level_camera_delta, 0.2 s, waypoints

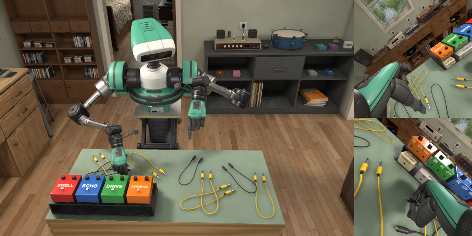R -280 977 1073, 9 100 2, 20 0 -98, 0, tips 17 34 106, 19 55 107, 6 44 71, -10 40 63, -21 39 57. L 42 730 1068, -10 99 -7, 14 8 99, 71, tips 15 12 123, 15 -104 124, 6 -44 75, -10 -40 66, -21 -39 60. Base. Camera 992, -2 53 85, 100 3 0

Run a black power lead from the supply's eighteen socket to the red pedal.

R502455499501502492500t501507497i501493496m500500497r500500498l501501497 L500500500500500500501t500500500i501498500m500500500r500500500l500500500
